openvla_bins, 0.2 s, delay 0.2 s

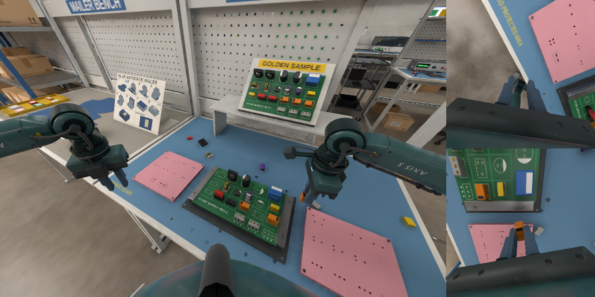R 247 138 432, 2 78 62, 26 -61 75, 15. L -310 105 438, 0 77 63, 93 -24 29, 26. Base. Camera 480, 0 -78 -63

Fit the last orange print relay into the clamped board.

89 134 126 130 142 138 0 128 128 128 128 128 128 60 128 128 128
